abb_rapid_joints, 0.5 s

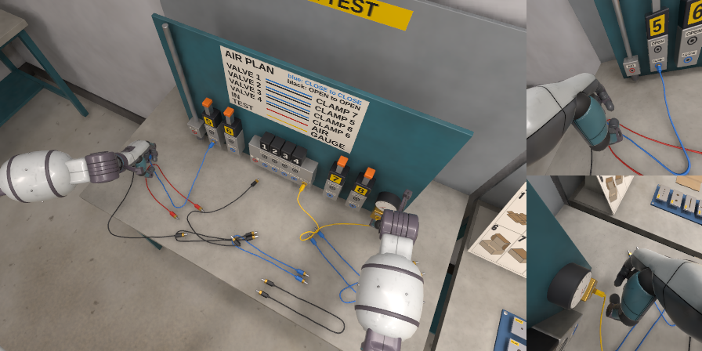R joints 111 48 -75 62 70 -83 110, 942 -479 905, 25 49 -83, 2 -87 -50, 9, tips 24 37 133, 26 79 136, 9 55 93. L joints 116 64 -91 112 47 -69 87, 785 321 904, 12 -14 -98, -90 -44 -5, 9, tips 24 -37 133, 26 -79 135, 8 -54 93. Torso joints 377. Base. Camera 468 -347 1949, 40 25 -88, 49 -87 -3
T_ROB_R: MoveAbsJ [110.8,48.1,-74.6,61.6,70.2,-82.6,109.6], vmax, fine, tool0;
T_ROB_R: g_MoveTo 9.0;
T_ROB_R: Set_thumb [24.2,37.5,132.9];
T_ROB_R: Set_index [26.0,79.1,135.5];
T_ROB_R: Set_middle [8.7,54.5,92.7];
T_ROB_L: MoveAbsJ [116.0,63.5,-91.4,111.7,47.0,-68.5,87.1], vmax, fine, tool0;
T_ROB_L: g_MoveTo 9.0;
T_ROB_L: Set_thumb [24.5,-37.3,133.1];
T_ROB_L: Set_index [26.0,-79.2,135.2];
T_ROB_L: Set_middle [8.5,-54.2,92.7];
Set_torso [377.0];
Set_base [0.0,0.0,0.0];

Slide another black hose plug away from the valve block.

T_ROB_R: g_MoveTo 9.1;
T_ROB_R: Set_index [26.0,79.6,135.1];
T_ROB_R: Set_middle [8.7,54.6,92.8];
T_ROB_L: MoveAbsJ [115.5,49.5,-90.9,110.2,43.5,-87.6,111.1], vmax, fine, tool0;
T_ROB_L: Set_thumb [24.5,-37.1,133.1];
T_ROB_L: Set_index [25.9,-79.1,135.1];
T_ROB_L: Set_middle [8.5,-54.3,92.9];
